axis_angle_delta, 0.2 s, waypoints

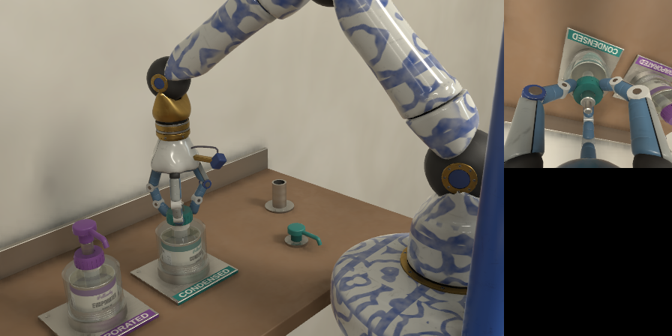R 503 195 136, 0 0 -100, 18 98 0, 40, tips 0 -28 145, 24 13 145, -24 15 146. Base. Camera -289 762 615, 67 -64 -38, -70 -71 -3

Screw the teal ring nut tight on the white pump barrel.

position: 0.1 0.0 0.1; rotation: 0.00 0.00 -1.00 27.9; gripper: 2.5; thumb: 0.0 2.5 -1.2; index: -3.2 -1.8 -2.0; middle: 3.2 -2.0 -2.0
base: 0.0 0.0 0.0
